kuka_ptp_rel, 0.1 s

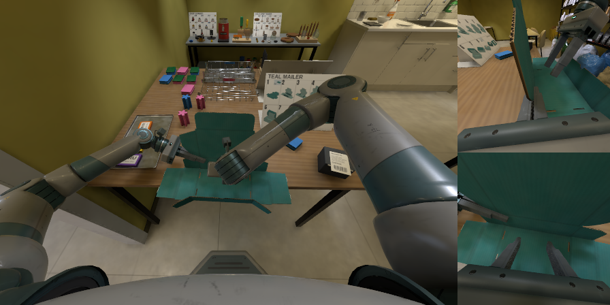R joints 90 11 -112 132 -133 87 -51, 476 18 856, 49 10 -87, 0 -99 -11, 69. L joints 45 48 -60 95 124 -58 -71, 552 117 846, -10 -90 -42, -99 6 11, 3. Torso joints 681. Base. Head 0 50. Camera 132 2 1401, 64 0 -77, 0 -100 0

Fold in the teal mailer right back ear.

R: PTP_REL {A1 0.84, A2 3.42, A3 0.98, A4 0.05, A5 2.35, A6 -4.30, A7 -3.76}
R: GRIP(57.9)
L: PTP_REL {A1 -0.18, A2 0.19, A3 0.22, A4 -0.10, A5 0.07, A6 0.36, A7 0.11}
L: GRIP(1.5)
